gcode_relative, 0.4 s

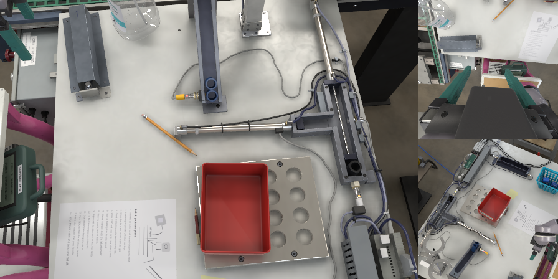R 468 164 368, 0 0 -100, 0 -100 0, 80. Camera 757 -337 1037, 4 36 -93, 100 -9 0

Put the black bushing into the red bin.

G91 G1 X25.7 Y-9.8 Z-8.6 A-0.1 B-1.4 C0.0 S80.0
